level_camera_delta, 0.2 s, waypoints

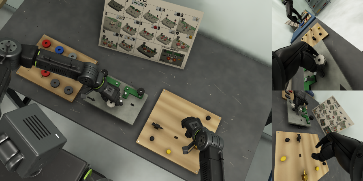R 290 1249 318, 0 100 -1, -30 0 95, 11, tips 13 23 104, 13 56 106, 5 36 63, -8 34 55, -18 33 50. L -2 1322 452, 2 100 -1, -92 3 39, 21, tips 12 -17 105, 12 -62 105, 5 -38 52, -9 -36 47, -18 -35 43. Base. Camera 1396, 7 93 36, 100 -8 0

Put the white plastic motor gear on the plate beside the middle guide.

R500500500500500500499t500500500i500500500m499501500r500500500l500500500 L500507500500500500485t501486497i502514497m500500500r500501500l500500500 B500500500
